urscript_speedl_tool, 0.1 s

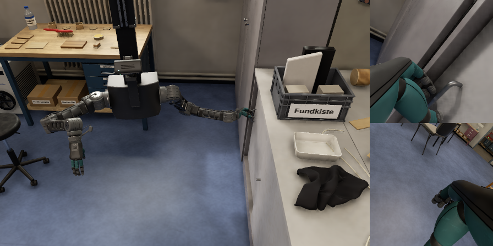R -564 1180 1115, 0 100 0, 14 0 -99, 96, tips 15 -12 123, 21 106 124, 4 106 125, -13 107 122. L 484 1400 1820, 94 34 -7, -7 0 -100, 32, tips 15 -23 124, 21 -70 125, 4 -70 125, -12 -70 122. Base. Camera 1887, -1 63 78, 100 2 0

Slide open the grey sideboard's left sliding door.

speedl(in_tool([0.000, 0.000, 0.000, 0.00, 0.00, 0.00]), a=5) # right
rq_move(0) # right
set_thumb([0.000, 0.000, 0.000]) # right
set_index([0.000, 0.000, 0.000]) # right
set_middle([0.000, 0.000, 0.000]) # right
set_ring([0.000, 0.000, 0.000]) # right
speedl(in_tool([0.000, 0.000, 0.000, 0.00, 0.00, 0.00]), a=5) # left
rq_move(188) # left
set_thumb([0.001, -0.026, 0.000]) # left
set_index([0.000, 0.021, 0.000]) # left
set_middle([0.000, 0.027, 0.000]) # left
set_ring([0.000, 0.026, 0.000]) # left
set_base([0.000, 0.000, 0.00])
